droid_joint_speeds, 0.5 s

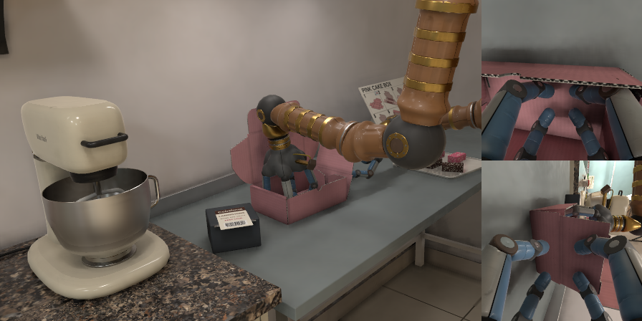R joints -96 -12 95 75 90 -84 -57, 554 -90 945, 10 97 -23, 72 9 69, 61, tips 0 -41 179, 40 0 178, 0 40 179, -40 0 179. L joints 11 4 -18 95 13 -99 -42, 561 137 885, -3 -20 -98, -64 76 -13, 40, tips 0 30 178, 30 0 179, 0 -30 179, -30 0 178. Torso joints 605. Base. Camera -217 995 1351, 73 -63 -27, -67 -74 -8

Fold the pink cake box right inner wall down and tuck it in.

[0.08, 0.14, -0.10, 0.19, -0.26, 0.07, 0.18, 0.67, 0.000, -0.002, 0.000, 0.000, 0.000, 0.000, 0.000, 0.003, 0.000, 0.000, 0.000, 0.000, 0.00, 0.00, 0.00, 0.00, 0.00, 0.00, 0.00, 0.76, 0.000, 0.002, 0.002, 0.000, 0.000, 0.000, 0.000, 0.000, 0.000, -0.002, 0.002, 0.000, 0.000, 0.000, 0.000, 0.000]
